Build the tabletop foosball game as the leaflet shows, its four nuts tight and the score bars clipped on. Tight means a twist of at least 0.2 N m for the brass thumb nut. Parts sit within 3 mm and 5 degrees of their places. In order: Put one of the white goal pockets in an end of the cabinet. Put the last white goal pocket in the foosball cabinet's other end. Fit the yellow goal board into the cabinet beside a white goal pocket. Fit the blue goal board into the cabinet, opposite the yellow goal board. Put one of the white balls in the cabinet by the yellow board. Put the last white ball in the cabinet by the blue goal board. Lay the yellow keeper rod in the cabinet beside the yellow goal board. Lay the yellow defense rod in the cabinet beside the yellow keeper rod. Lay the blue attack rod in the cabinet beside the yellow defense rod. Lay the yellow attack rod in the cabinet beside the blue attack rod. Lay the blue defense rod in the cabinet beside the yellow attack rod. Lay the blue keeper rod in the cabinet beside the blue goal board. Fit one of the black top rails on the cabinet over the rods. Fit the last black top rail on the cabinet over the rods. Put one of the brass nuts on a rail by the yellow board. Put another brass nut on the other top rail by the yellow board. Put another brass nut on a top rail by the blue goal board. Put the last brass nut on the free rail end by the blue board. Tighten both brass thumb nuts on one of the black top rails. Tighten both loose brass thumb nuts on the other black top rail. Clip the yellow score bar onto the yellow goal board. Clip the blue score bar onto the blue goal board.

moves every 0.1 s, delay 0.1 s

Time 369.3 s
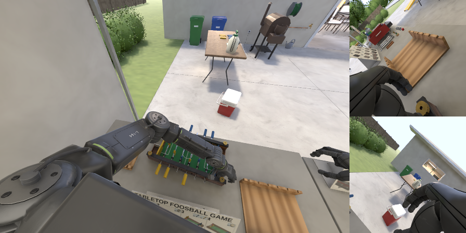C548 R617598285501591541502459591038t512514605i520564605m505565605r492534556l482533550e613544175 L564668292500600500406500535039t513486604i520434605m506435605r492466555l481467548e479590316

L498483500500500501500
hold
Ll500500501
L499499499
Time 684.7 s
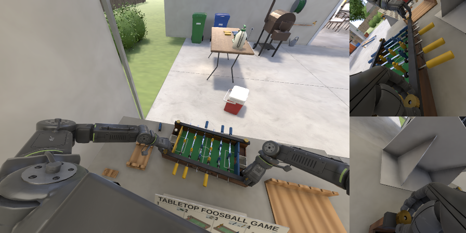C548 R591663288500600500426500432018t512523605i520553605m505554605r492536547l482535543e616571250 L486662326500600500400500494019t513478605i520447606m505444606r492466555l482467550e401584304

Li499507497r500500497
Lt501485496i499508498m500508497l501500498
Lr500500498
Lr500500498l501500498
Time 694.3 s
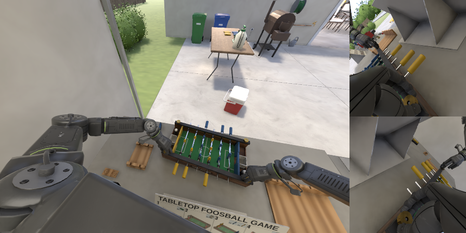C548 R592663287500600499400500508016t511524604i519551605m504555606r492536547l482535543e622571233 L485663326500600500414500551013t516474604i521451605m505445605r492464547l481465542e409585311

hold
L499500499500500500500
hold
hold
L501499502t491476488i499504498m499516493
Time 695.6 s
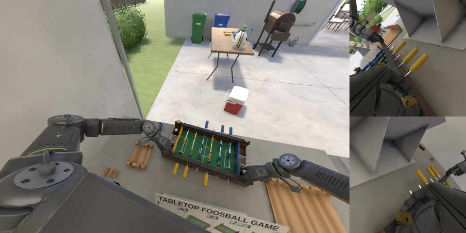C548 R592662287500600501400500495021t511521605i519553605m504557606r492536547l482535543e622571235 L485662326500600500408500540016t514475604i521451604m506441606r492464547l481465542e407584309

R499491499500490500500t501493499i500509500m500507499r500499502l500499502 L501490501501489500500t498508499i500489500m500493499r500501502l500500501
R498487499500494500500t501488499i501514500m501511499r500499504l500499505 L501485500t499515500i500481500m499487499r500502505l501502504
R499482498t501490500r500499503l500499504 L500480499t499514500i498479499m499490499r500500504l500501503
R499480498r500499505l500500502 L500478498t500508500i498489500m499497500r500500502l501501505
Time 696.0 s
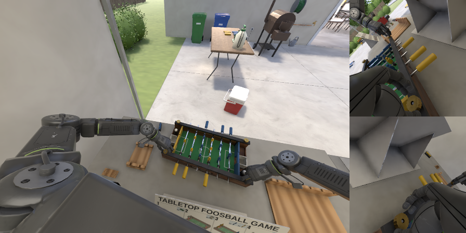C548 R591660287500600501401500485039t512513604i519564605m504565605r492534550l482534546e622570236 L485659326500600500404500530039t512485604i521436605m506432605r492466550l482466545e404582308

R500484498t500499500m501502500l500500501 L499483499i499498500r500500502l500501503
Rr500500504l500500501 L500490499t501500500i500503501l500501503
R500496499r500500502
Rl501499503 L500499499r500500502l500500502
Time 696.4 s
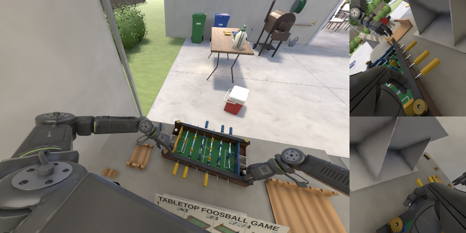C548 R591655287500600501401500484046t513510604i520568605m505569605r492534555l482533548e623568234 L486654326500600500404500529047t512490604i520431605m505431605r492466553l482467549e403580308

hold
Lr500500502
R502496499500504500500e501495499 L493497496500499500500t500495500i500505500m500505500
R506489500500512500500 L482492491500497500500t500492500i500504500m500504500l501500499
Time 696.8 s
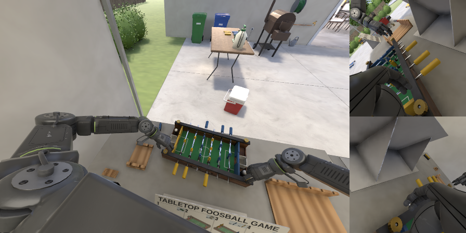C548 R591655286500600500401500484046t513510604i520568605m505569605r492534555l482532550e623568234 L485654326500600500404500529046t513490604i520432605m505432605r492466555l482467550e402580308

R511481500500521500500 L466487486500494500500t500498500i500502500m500502500l501500500
R515474500500530500500 L450484482500491500500t500496500i500503500m500503500
R517471498500534500500 L443482479500490500500t501487498i499508499m500508498r500500498l500500498
R517471498500534500500 L443482479499490500500t500497500i500502500m500502500r500501500l500500499
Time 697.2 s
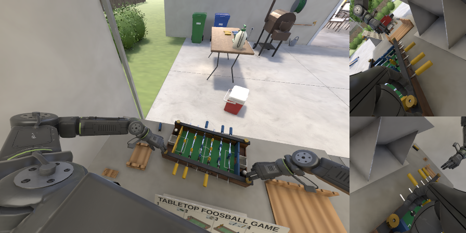C548 R595649287500600500400500508046t513510604i520568605m505569605r492534555l482532550e624564228 L474651321500600500403500522035t513484604i520436605m505436605r492466555l482467550e395574302

R514475498500529500500 L451484481499491500500t500503500i500498500m500498500r500500501l500500501
R511480500500523500500 L462487485499493500500m500496501l500500501
R508486500500516500500 L475491489499495500500
hold
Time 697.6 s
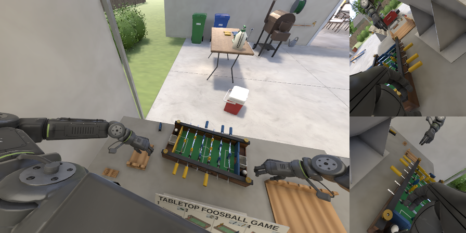C548 R600641287501600500408501539046t513510604i520568605m505569605r492534555l482532550e626561218 L459645317500600500401500513035t513484604i520437605m505437605r492466556l482467550e384561291

L494498497
hold
hold
hold
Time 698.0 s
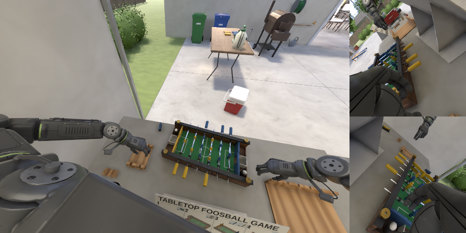C548 R601640287501600500410501544046t513510604i520568605m505569605r492534555l482532550e626560215 L457645315500600500401500511036t513485604i520436605m505436605r492466556l482467550e383558288

B499500500
B491497500
B477493499
R500498496501501500500 L500499496501500500500 B462488499
B452486499
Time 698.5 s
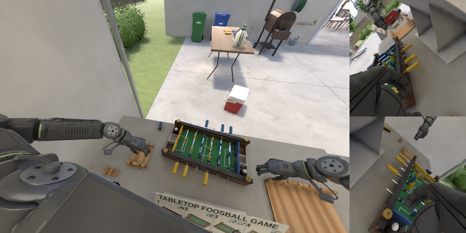C549 R600640285501600499410501544046t513510604i520568605m505569605r492534555l482532550e626559212 L457645314500600499401500511036t513485604i520436605m505436605r492466556l482467550e382558285

B449484499
B453486499
B463489499
B478494499
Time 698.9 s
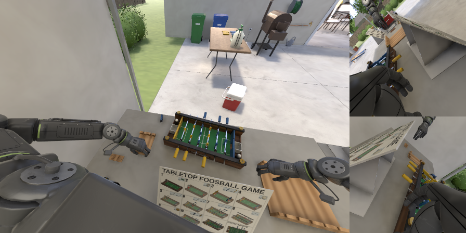C548 R601639287501600501411500545046t513510604i520568605m505569605r492534555l482532550e627560216 L457644316500600501401500511036t513485604i520436605m505436605r492466556l482467550e383558291

hold
hold
hold
hold
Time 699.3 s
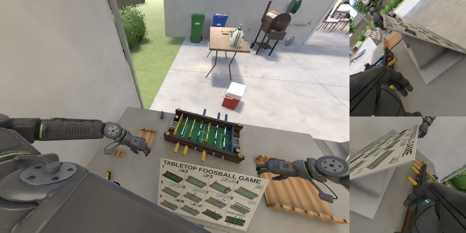C548 R601640287500600500411500545046t513510604i520568605m505569605r492534555l482532550e626560215 L457645316500600500401500511036t513485604i520436605m505436605r492466556l482467550e383559289

hold
hold
hold
hold
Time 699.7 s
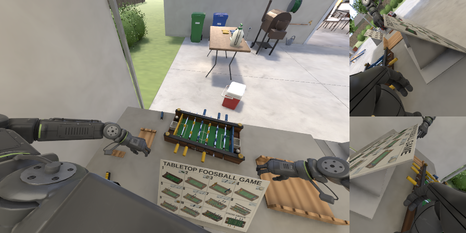C548 R601640287501600501411500545046t513510604i520568605m505569605r492534555l482532550e626560215 L457645315500600500401500511036t513485604i520436605m505436605r492466556l482467550e383558289

hold
hold
hold
hold
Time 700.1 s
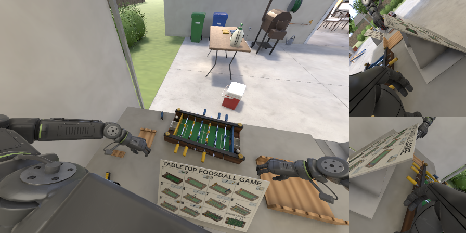C548 R601640287500600500411500545046t513510604i520568605m505569605r492534555l482532550e626560214 L457645315500600500401500511036t513485604i520436605m505436605r492466556l482467550e383558288

R500501499 L500501499
R500506500e500507501 L500506500e500507501
R500514500e500514501 L500514500e500515500
R499522499e500523500 L500522499e500523500
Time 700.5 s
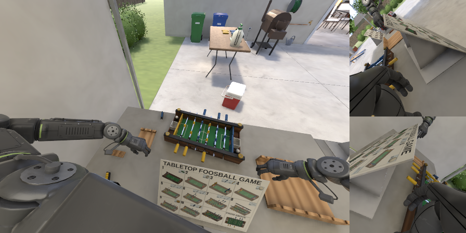C548 R601640287500600500411500545046t513510604i520568605m505569605r492534555l482532550e626560215 L457645316500600500401500511036t513485604i520436605m505436605r492466556l482467550e383559289

R499529499e500528501 L500529499e501528501
R499532499e500529502 L499532499e501530502
R500531499e500529502 L499531499e501530502
R500530499e500528502 L500530499e501530501
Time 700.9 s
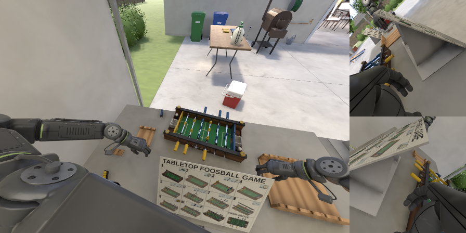C548 R601641287500600500411500545046t513510604i520568605m505569605r492534555l482532550e626560215 L457646316500600500401500511036t513485604i520436605m505436605r492466556l482467550e383559289

R500528499e500528501 L500528499e500529500
R500527499e500529500 L500528499e500529500
R500528499e500529500 L500528499e500529500
R500528499e500529500 L500528499e500529500
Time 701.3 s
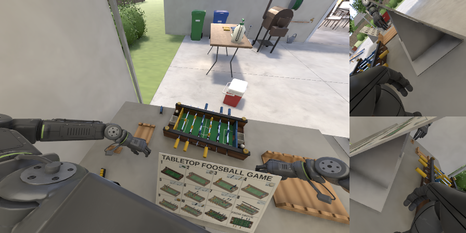C548 R601641287500600500411500545046t513510604i520568605m505569605r492534555l482532550e626560215 L457647315500600500401500511036t513485604i520436605m505436605r492466556l482467550e383559289

R499528499e500529501 L500527499e500529500
R499527499e500529500 L499528499e500529500
R499526499e500528500 L499527499e500528500
R500523499e500527499 L499523499e499526499
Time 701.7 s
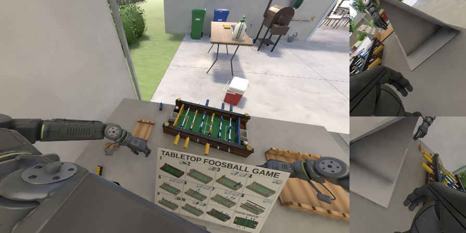C548 R601641287500600500411500545046t513510604i520568605m505569605r492534555l482532550e626560215 L457646315500600500401500511036t513485604i520436605m505436605r492466556l482467550e383559289

R500516499e500521499 L500516499e499520498
hold
hold
hold
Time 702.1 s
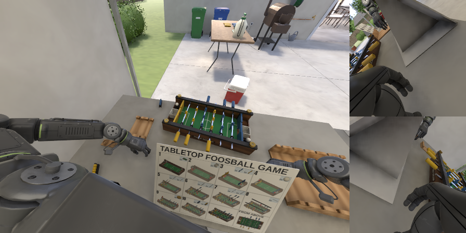C548 R601639287501600500411500545046t513510604i520568605m505569605r492534555l482532550e626559214 L457645315500600500401500511036t513485604i520436605m505436605r492466556l482467550e383558288

hold
R504491499501508502500 L487498495500498500500
R508480498503516505500 L473495490500495500500
R514465497506528508500 L454490482500491500500
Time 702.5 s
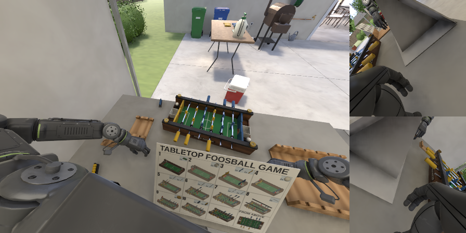C548 R601638287500600501412499548046t513510604i520568605m505569605r492534555l482532550e626559214 L455644315500600500401500510036t513485604i520436605m505436605r492466556l482467550e382558288

R518454495509536511500 L441486476500489500500
R521447494512541511500 L431484473500487500500
R523445495513544511500 L427483473500486500500
R523444495514544509500 L427485474500486500500
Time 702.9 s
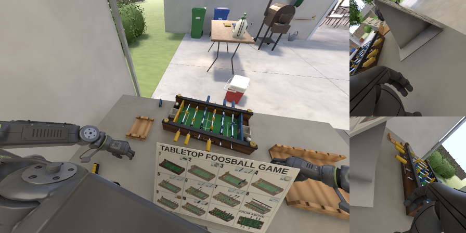C548 R607624286491599512438485577046t513510604i520568605m505569605r492534555l482532550e625557199 L436640308500600500400500498036t513485604i520436605m505436605r492466556l482467550e378544276

R522446495515543508500 L431486476500486500500
R520451496514539505500 L439488478500488500500
R516458496513534504500 L448488480500489500500
R512466497511526502500e486495475 L458490483500492500500e503495462
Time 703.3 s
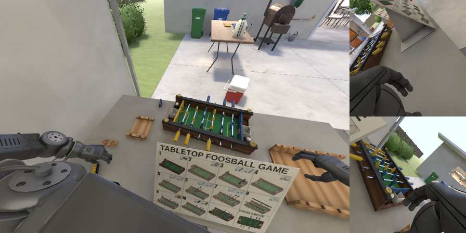C548 R614607286494595531481469593046t513510604i520568605m505569605r492534555l482532550e618554181 L415635301501600501401501483036t513485604i520436605m505436605r492466556l482467550e377535258

R509474498509520501500 L467493487499494501500e502501467
R506483499506512501500 L479496491
L489498495499498501500
hold
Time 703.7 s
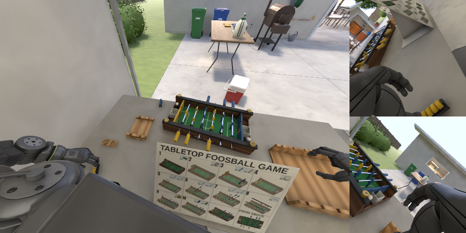C548 R617599285501592540502460592046t513510604i520568605m505569605r492534555l482532550e614553174 L404633297500600500403500476036t513485604i520436605m505436605r492466556l482467550e378534246

hold
L500500501500500500500
hold
L500500500
hold
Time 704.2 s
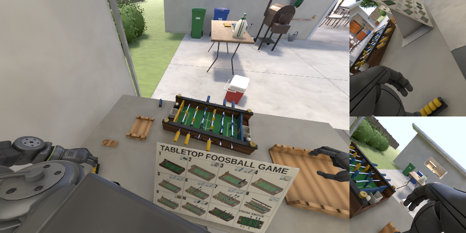C548 R618599285501591541503459591046t513510604i520568605m505569605r492534555l482532550e614553174 L404633297500600500403500476036t513485604i520436605m505436605r492466556l482467550e378535245

R500501500 L501501500
L501501501
hold
hold
hold
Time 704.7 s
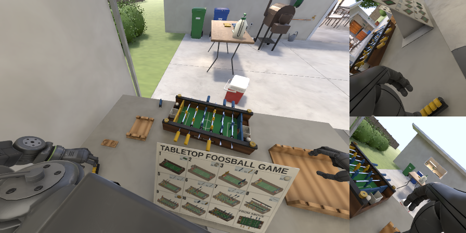C548 R618599285501591541503459591046t513510604i520568605m505569605r492534555l482532550e614553174 L404633297500600500403500476036t513485604i520436605m505436605r492466556l482467550e378535245

hold
L499511499500501500500
L498522498500502500500
L498531498500503500500
R500500500 L498533499
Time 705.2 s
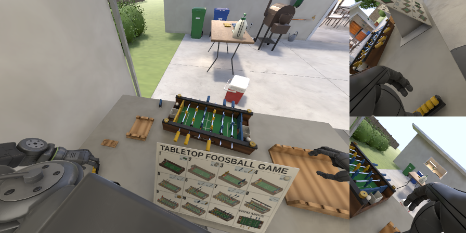C548 R618599285501591541503459591046t513510604i520568605m505569605r492534555l482532550e614553174 L404638297500600500403500477036t513485604i520436605m505436605r492466556l482467550e377537247

L499529499500502500500
L499524499
L499515499
hold
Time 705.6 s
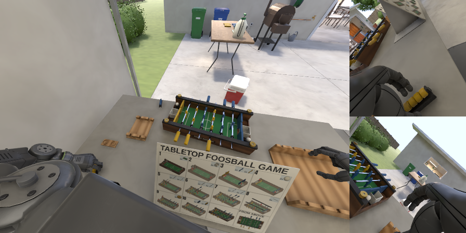C548 R618599285501591541503459591046t513510604i520568605m505569605r492534555l482532550e614553174 L403647296501600500402501479036t513485604i520436605m505436605r492466556l482467550e376543251

hold
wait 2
Lt500495500i500505500m500505500
Lt500489500i500511500m500511500
Li500512500m500512500
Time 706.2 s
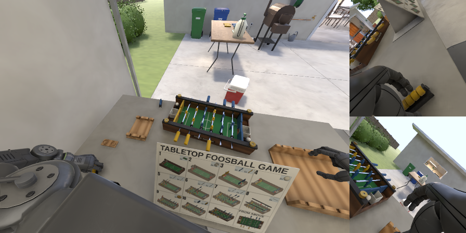C548 R618599285501591541503459591046t513510604i520568605m505569605r492534555l482532550e614553174 L403648296500600500402500479034t513484604i520437605m505437605r492466556l482467550e376545252

Lt500497501i500503500m500501500
Lt501492498i499504499m500504498r500500499l500500499
Lt502479492i499510496m499510495r500500497l500500498
Lt504468484i498517493m499517492
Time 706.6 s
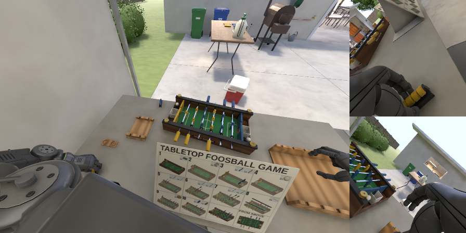C548 R618599285501591541503459591046t513510604i520568605m505569605r492534555l482532550e614553174 L403648296500600500402500479017t513475604i520446605m505445605r492466556l482467550e376545252

Lt503476489i498514495m499512495l501500498
L500500500t502479491i498512496m500512495r500500498l501499498
Lt503478490i498513495m500514494r500500498
L500499500t503476488i498514494m500515493r500500498l500500498
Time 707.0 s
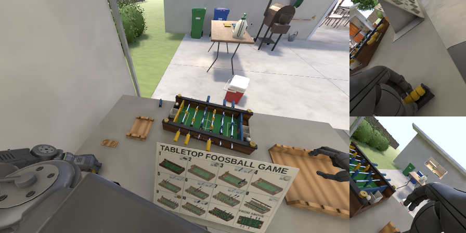C548 R618599285501591541503459591046t513510604i520568605m505569605r492534555l482532550e614553174 L403648296500600500402500479008t513469603i519449604m504449604r492466553l483467547e376544252

L500497499t503474487i497515494r500500498l500500498
L499489499t502477489i497513495m499514493r500500498
L499477499t502480492i498512496m499513494r500500498l500500498
L499467499t502482493i499511496m499512494r499499498l500499498
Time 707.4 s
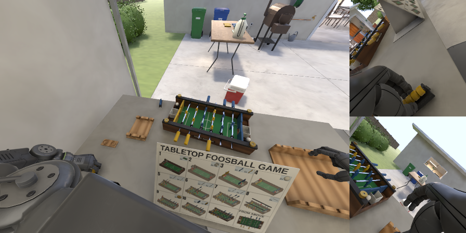C548 R618599285501591541503459591046t513510604i520568605m505569605r492534555l482532550e614553174 L403647296500600500402500479008t513469603i519450605m505449605r492466550l482466545e376544251

L499464499t502483494i500510497m500511495e506475485
L499470499t501485495i500508497m500509496
L499481499t501487495m501508496r500499499l500499499
Lt501489496i499506498m500507497
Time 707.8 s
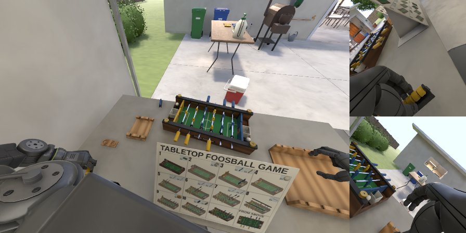C548 R618599285501591541503459591046t513510604i520568605m505569605r492534555l482532550e614553174 L403636296500600500402500479008t513471604i520450605m505450605r491465548l482466543e377537246

Lt501491497i499504498m500506497r500499499
Li499504499
hold
Lt501488496i499506498m500507497 B500500499
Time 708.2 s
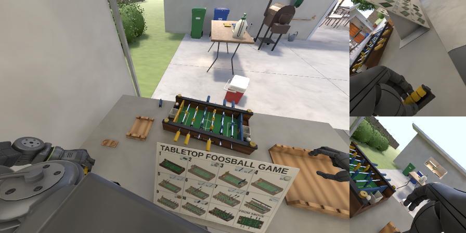C548 R618599285501591541503459591046t513510604i520568605m505569605r492534555l482532550e614553174 L403634296500600500402500479009t513471604i520450605m505450605r492464547l482465542e378535245

B503504491
Lm499508497 B508510475
B514517458
L499502503 B519522444
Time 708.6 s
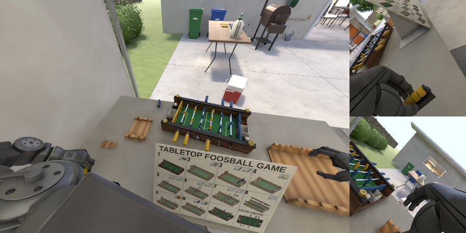C548 R618599286501591541503459591046t513510604i520568605m505569605r492534555l482532550e613553175 L402634296500600500402500479009t513471604i520450605m506450605r491464547l482465542e377535246

B523526435
B524527431
B523526433
B520522441
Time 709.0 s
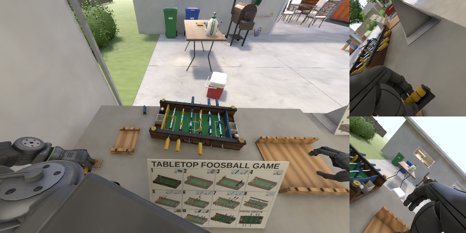C548 R618599285501591541503459591046t513510604i520568605m505569605r492534555l482532550e614553174 L403634296500600500402500479009t513471604i520450605m505450605r491464547l482465542e378535245

Lt501489497m500507497 B516517455
B510511472
hold
Lt501490497i499504499m500506497
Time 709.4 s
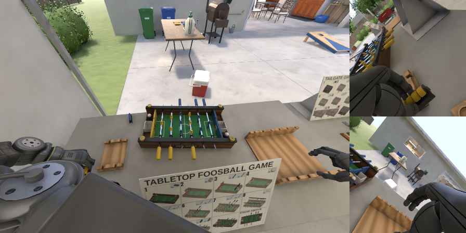C548 R618599285501591540502460591046t513510604i520568605m505569605r492534555l482532550e614553173 L403634295500600500402500479009t513472604i520450605m505450605r491464547l482465542e378535244

hold
Lt500491497
Lt500492497
Lt500492498i500503499m500505498
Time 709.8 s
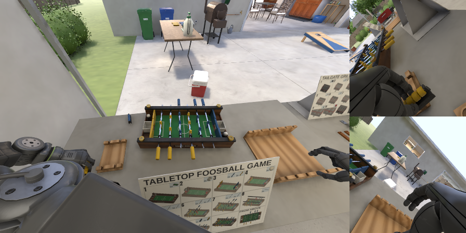C548 R618599285501591541503459591046t513510604i520568605m505569605r492534555l482532550e614553174 L403634296500600500402500479009t513472604i519450605m505450605r491464547l482465542e378535246

hold
Li499504499
Li499503499m499505497
Lt500493498
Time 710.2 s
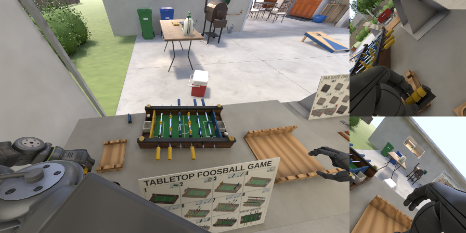C548 R618599285501591541503459591046t513510604i520568605m505569605r492534555l482532550e614553174 L403634296500600500402500479009t513472604i520450605m506450605r491464547l482465542e378535245

Lt500494498i500502499m500504498
Ll500500501
Li500503499
L501495500t500492497m499505497
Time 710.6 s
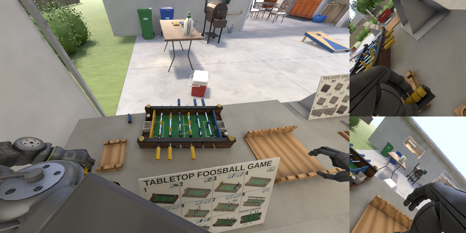C548 R618599285501591541503459591046t513510604i520568605m505569605r492534555l482532550e614553174 L403634296500600500402500479010t513472604i520450605m506450605r491464547l482465543e378535245

L504481503t500490497i499504499m499506497
L511466510500501500500m499507497
L525458525500502500500t501487496i499506498m500508497
L539460539500504500500
